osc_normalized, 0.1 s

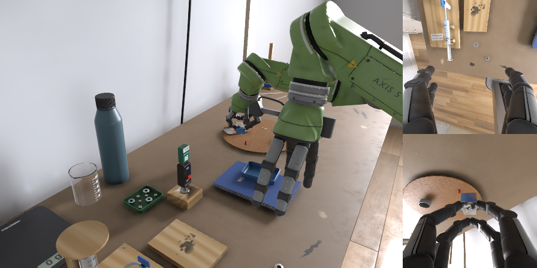R 646 -145 115, 34 -42 -84, 84 54 7, 21, tips 18 -20 146, 18 18 146, -18 5 145, -18 -5 145. L 343 274 224, 0 26 -97, 0 -97 -26, 126, tips 18 74 147, 18 -74 147, -18 -74 147, -18 74 147. Camera 221 701 540, 51 -73 -45, -82 -57 0

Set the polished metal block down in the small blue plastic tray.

[-0.102, 0.102, 0.004, 0.006, -0.010, -0.085, 0.89, 0.000, 0.000, 0.000, 0.000, 0.000, 0.000, 0.000, 0.000, 0.000, 0.000, 0.000, 0.000, 0.000, 0.000, 0.000, 0.000, 0.000, 0.000, -1.00, 0.000, 0.000, 0.000, 0.000, 0.000, 0.000, 0.000, 0.000, 0.000, 0.000, 0.000, 0.000]
